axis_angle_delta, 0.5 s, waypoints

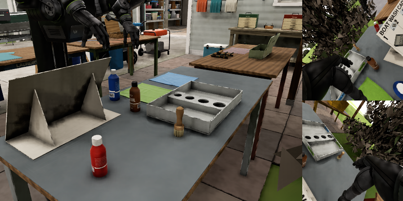R 440 -361 1139, 0 0 -100, 100 0 0, 81, tips 13 -10 103, 18 89 104, 3 89 105, -11 90 102, -24 88 86. L 408 -15 1087, 1 0 -100, -84 54 -1, 81, tips 13 11 103, 20 -89 104, 6 -90 105, -9 -34 56, -18 -32 51. Base. Camera 911 -1060 1260, -33 87 -37, 94 35 0

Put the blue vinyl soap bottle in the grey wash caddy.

right position: 0.0 0.0 0.0; rotation: -0.77 -0.64 -0.07 0.1
left position: -7.3 -2.7 -7.1; rotation: 0.01 0.02 -1.00 15.8; gripper: 7.0; thumb: 0.0 -0.9 0.1; index: 0.0 1.0 0.1; middle: 0.0 0.8 0.0; ring: 0.0 0.0 0.1; little: 0.0 -0.1 -0.1
